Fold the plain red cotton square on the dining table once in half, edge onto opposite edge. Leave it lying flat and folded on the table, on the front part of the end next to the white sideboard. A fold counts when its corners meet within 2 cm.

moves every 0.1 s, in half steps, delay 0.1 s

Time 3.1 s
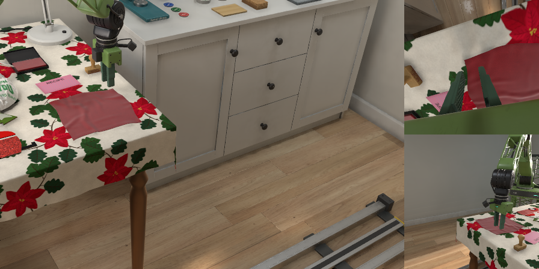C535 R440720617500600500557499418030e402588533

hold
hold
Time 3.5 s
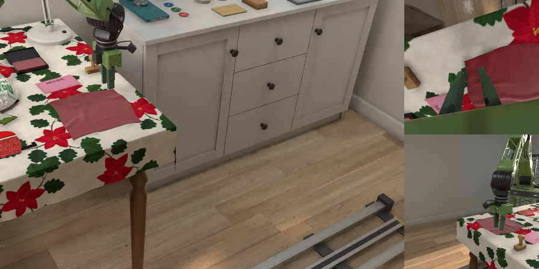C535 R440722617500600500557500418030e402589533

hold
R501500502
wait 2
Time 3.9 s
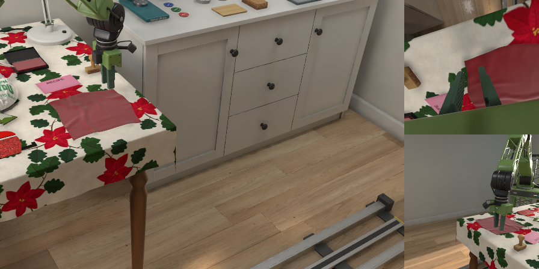C535 R440722617500600500557500418030e402589533

hold
R501512502501498502500
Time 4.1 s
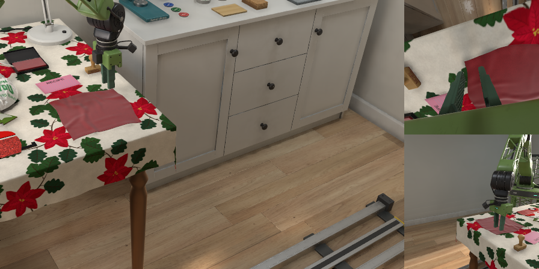C535 R440722617500600500557500418030e402589533

R503526503
R501528502498498501500
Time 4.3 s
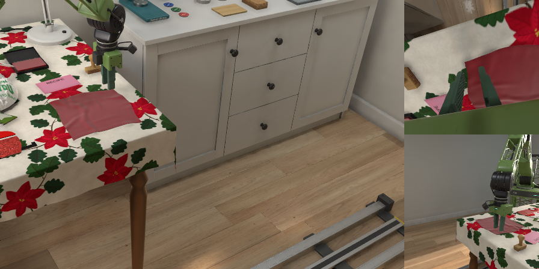C535 R440723617500600500557500418030e403590533

R500522500
R500514500
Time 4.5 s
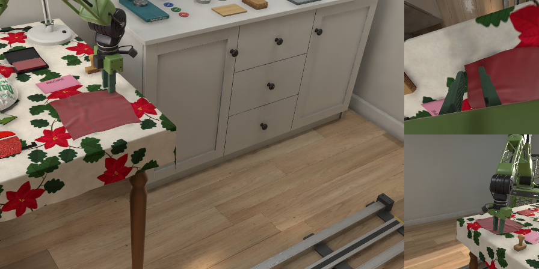C535 R440727618500600500558500419030e403592534

R500510500
hold
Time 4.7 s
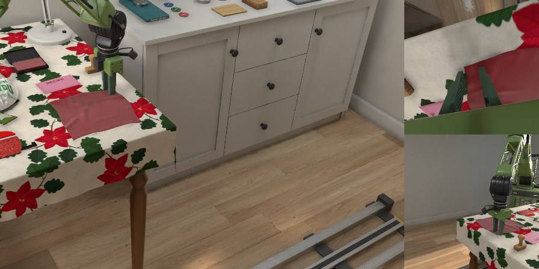C535 R440728618500600500558500419030e404593535

R500504500
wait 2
R500510500500500500471
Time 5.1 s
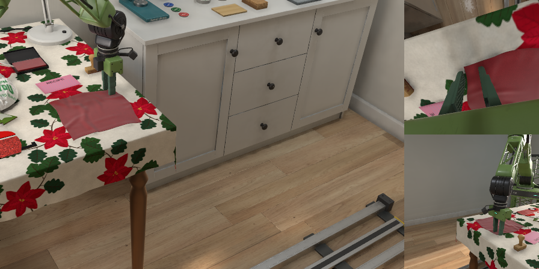C535 R440728618500600500558500419030e404593535

R500514500
R498514501501500502500
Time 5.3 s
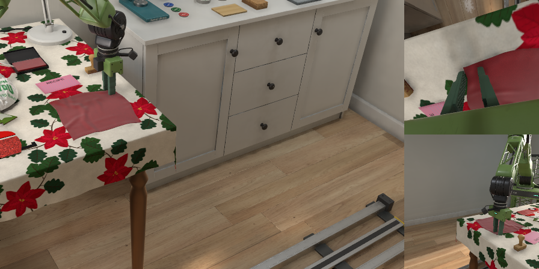C535 R440728618500600500558500419026e404593535

hold
hold
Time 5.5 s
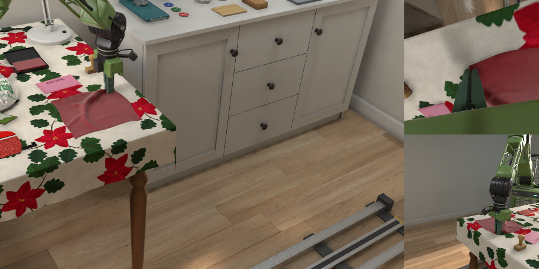C535 R440730618500600500558500419003e404594535

hold
hold
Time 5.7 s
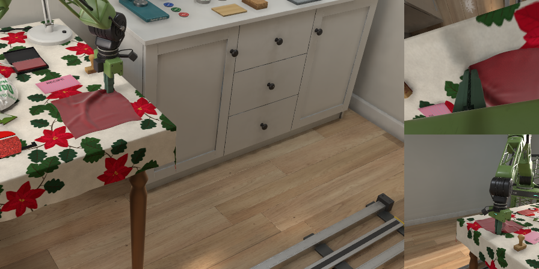C535 R440730618500600500558500419002e404594535

R506482492507500505500
R511458482513502509500
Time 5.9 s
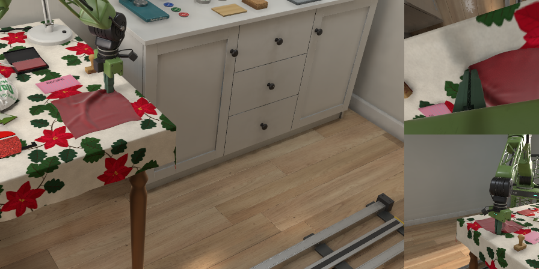C535 R440730618500600500558500419002e404594535

R519448470520502514500
R524458463524502516500
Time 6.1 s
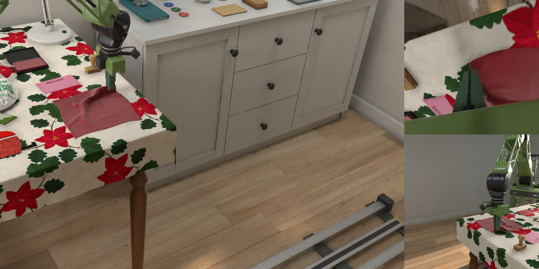C535 R442723615495600507557509418002e406589531

R532464454527502519500
R533468450527502519500
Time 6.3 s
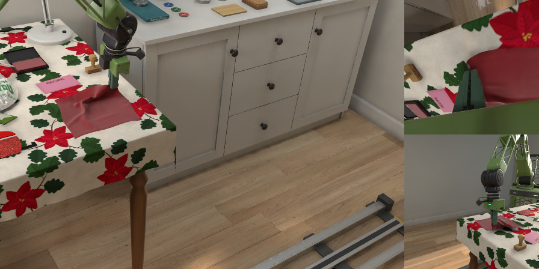C535 R445719611489598517556520419002e409582525

R538480446527502519500
R537484445527502519500
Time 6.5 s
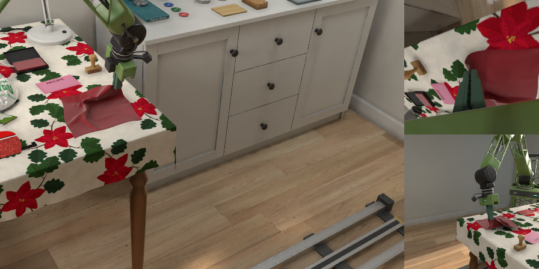C535 R449716605482595527553532422002e415577518

R537490445526502517500
R532494451520502514500
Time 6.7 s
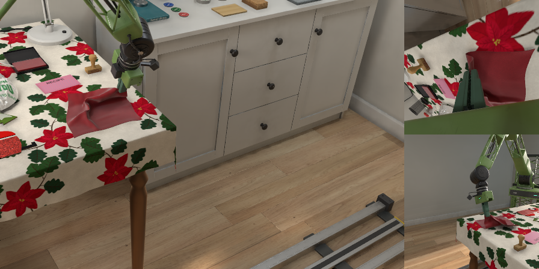C535 R453715598476590537550544425002e421574512

R521500472512500508500
R506502492
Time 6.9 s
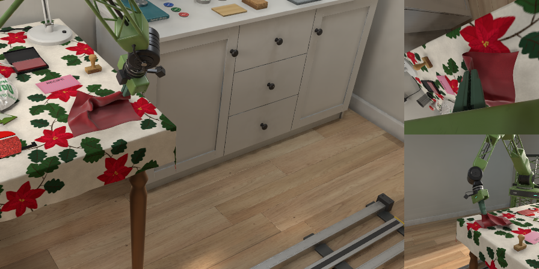C535 R456714593472586543547551428002e426573507

hold
hold
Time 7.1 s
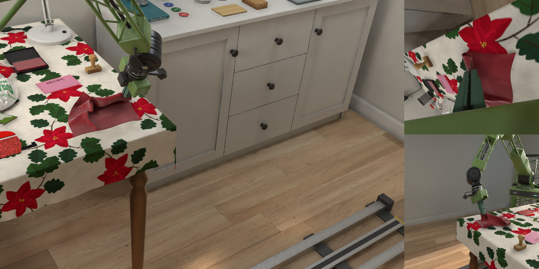C535 R457715593472586544547552429002e428573506

hold
hold
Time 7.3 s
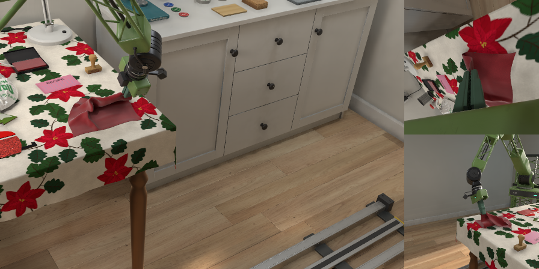C535 R457715593472586543547552429002e428573506

hold
R511506485509502508500
R525512471520502514500
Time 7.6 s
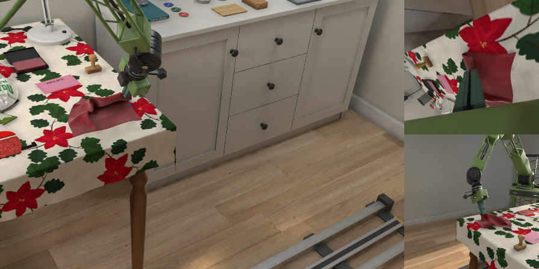C535 R457715593472586543547552429002e428573506

R531520465523502514500
R523526472520502514500
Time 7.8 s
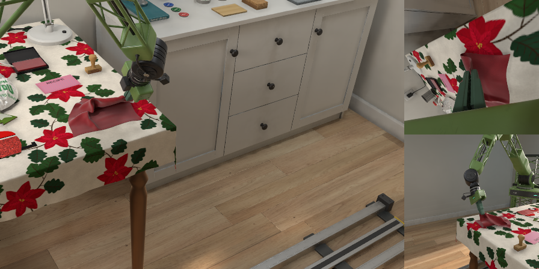C535 R459716590468581550544559432002e433575503

R520534477516500513500
R516534481512500508500
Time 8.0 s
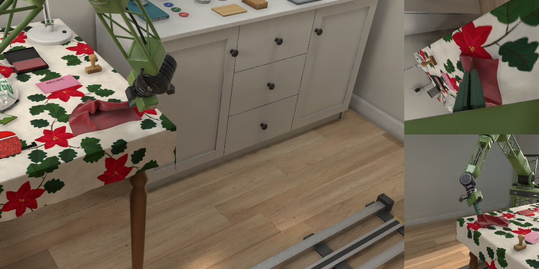C535 R462719587465575556540566437002e438578501

R508520491
hold
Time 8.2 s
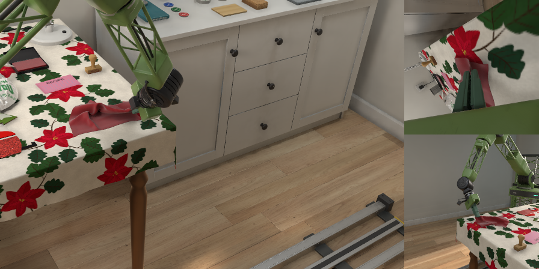C535 R464723585462571559538570440002e443582501

hold
hold
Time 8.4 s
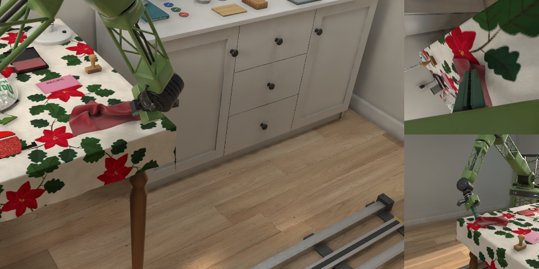C535 R464723585462571560538571440002e443582501

R500500500500500500514
R500500500500500500512
hold
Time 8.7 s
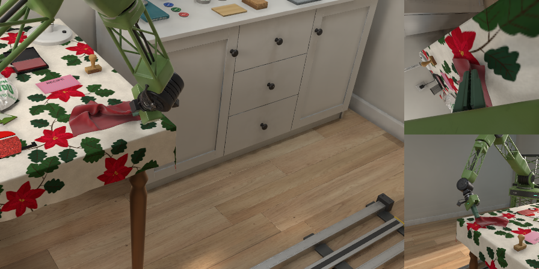C535 R464723585462571560538571440005e443582501

hold
R502498499
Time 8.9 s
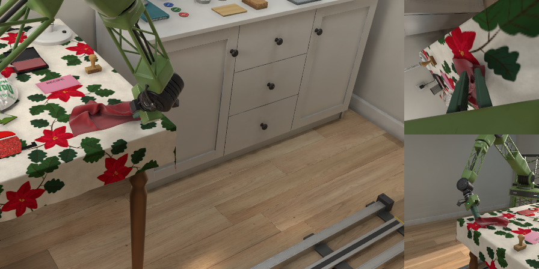C535 R464723585462571560538571440014e443582501

R509486487
R515470474
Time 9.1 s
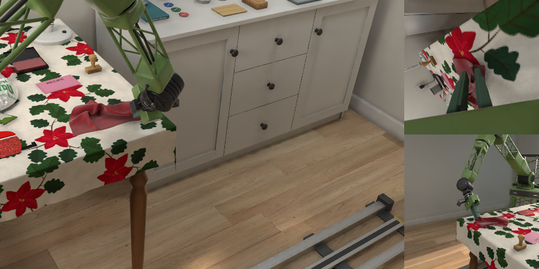C535 R464723584462571560538571440014e443582501

R513456475
R508452488
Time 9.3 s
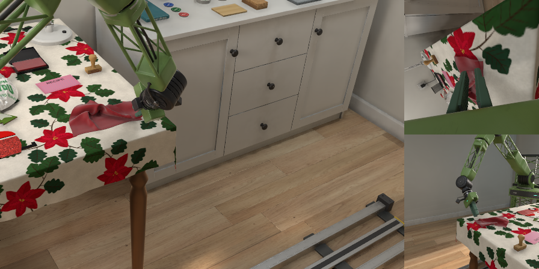C535 R466720582462571560538571440014e444580498

R502468496
hold
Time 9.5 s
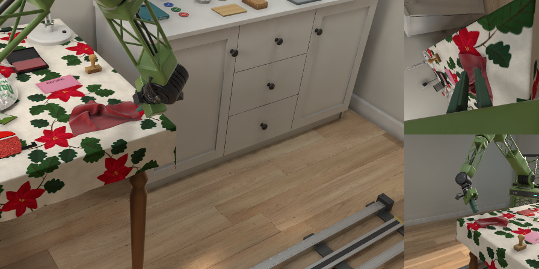C535 R467713580462571560538571440014e443576495

R500502500
hold
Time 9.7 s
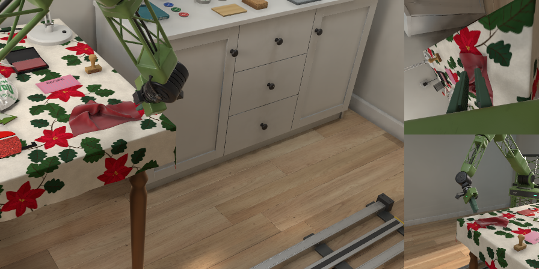C535 R467713580462571560538571440014e442575495

R500498500498502501516
R494492505493508501500
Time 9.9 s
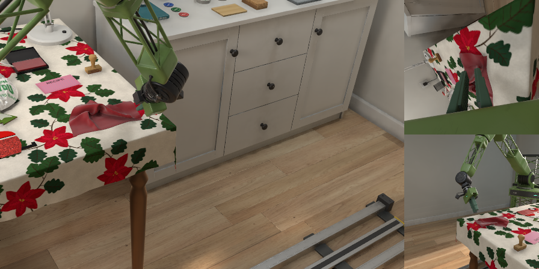C535 R467713580462571560538571440014e442575495

R488484508489516499500
R481482509483522499500
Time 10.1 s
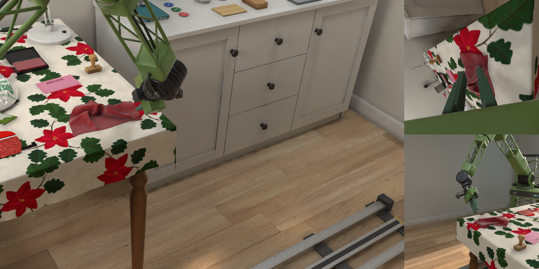C535 R466712581464573559535569436029e441574495

R481484509482524500500
R479486513480526499500
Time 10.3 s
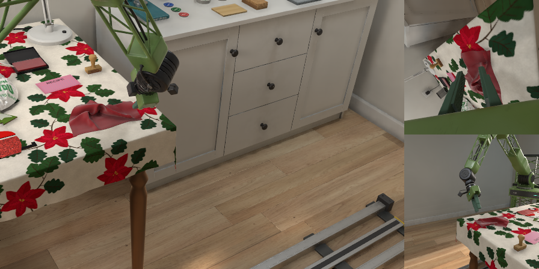C535 R464710581470577557529564429030e437570495

R476488512479526500500
R474492512479526500500
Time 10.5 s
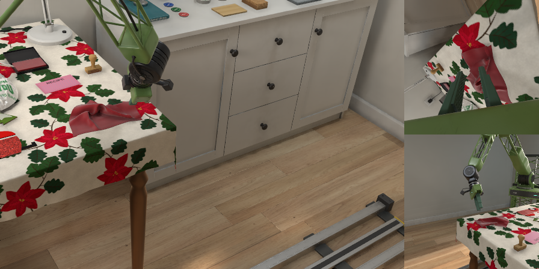C535 R461709583476581554521558422030e432566496

R474496512479526500500
R472498514479526500500
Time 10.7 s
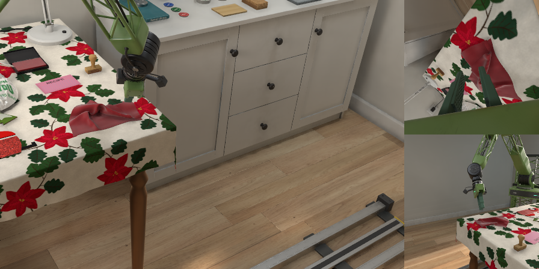C535 R459708584480585549513552415030e427564497

R472500514479528500500
R471500515479526500500
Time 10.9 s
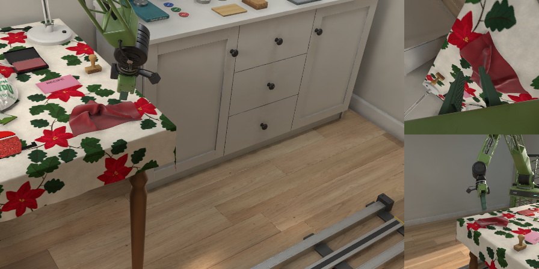C535 R455708586485589544504545411030e422562499

R472500514480524499500
R469504513480524499500
